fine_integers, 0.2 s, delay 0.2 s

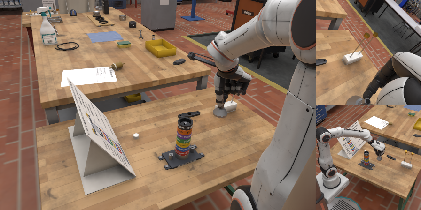R 533 -219 244, 0 -1 -100, 55 -84 1, 0, tips 22 53 176, 23 84 178, 10 64 89, -14 61 80, -31 60 73. Base. Camera -100 295 725, 78 -30 -55, -34 -94 3
53333,-21868,24363,29977,8970,-27,0,2151,5307,17637,2290,8414,17766,951,6388,8869,-1434,6125,7977,-3107,5951,7253,0,0,0

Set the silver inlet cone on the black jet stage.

52892,-15709,27208,29632,10569,-46,0,2346,6925,17127,2524,6805,17192,942,6301,8923,-1455,6168,7943,-3031,5912,7278,0,3,0
